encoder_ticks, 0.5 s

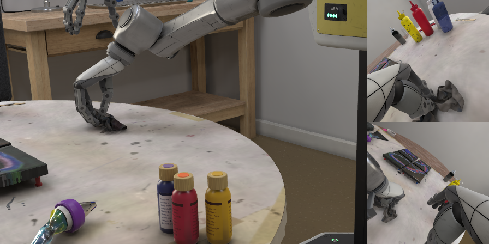R joints 19 88 -5 129 71 -74 47, 548 -439 213, 0 0 -100, 100 0 0, 104, tips 9 -10 133, 25 112 135, 7 113 135, -11 113 131. L joints 92 -5 -95 63 57 -52 75, 637 -322 18, 0 0 -100, -87 50 0, 0, tips 17 -43 134, 26 -56 136, 5 -53 136, -11 -52 131. Torso joints 589. Camera 1280 833 357, -59 -76 -26, -78 62 -5
2262,3048,1986,3514,2850,1203,2579,104,9,-10,133,25,112,135,7,113,135,-11,113,131,3093,1989,964,2762,2692,1460,2904,0,17,-43,134,26,-56,136,5,-53,136,-11,-52,131,589

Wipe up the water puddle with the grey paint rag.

2263,3049,1986,3514,2851,1203,2579,104,9,-10,133,25,112,135,7,113,135,-11,113,131,3095,2030,951,2812,2684,1466,2923,0,20,-69,123,21,-38,129,5,-44,131,-11,-52,131,589
